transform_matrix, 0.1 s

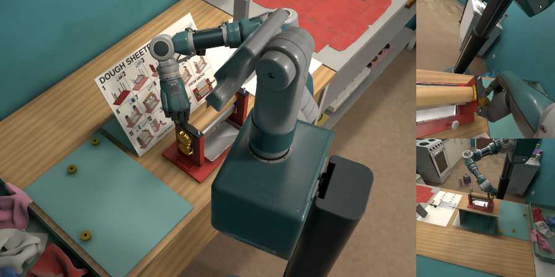R 377 -286 191, -3 0 -100, -66 75 2, 14, tips 16 20 125, 16 54 125, 6 45 63, -10 43 56, -22 41 51. Base. Camera -39 460 1220, 25 -55 -80, -91 -41 0
matrix: -0.749 -0.662 -0.028 0.377 -0.663 0.749 0.002 -0.286 0.019 0.020 -1.000 0.191; gripper: 0.014; thumb: 0.016 0.020 0.125; index: 0.016 0.054 0.125; middle: 0.006 0.045 0.063; ring: -0.010 0.043 0.056; little: -0.022 0.041 0.051
base: 0.000 0.000 0.000

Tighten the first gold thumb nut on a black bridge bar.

matrix: -0.750 -0.661 -0.027 0.376 -0.662 0.750 0.002 -0.285 0.019 0.020 -1.000 0.191; gripper: 0.016; index: 0.016 0.056 0.125; ring: -0.011 0.043 0.055; little: -0.021 0.041 0.051
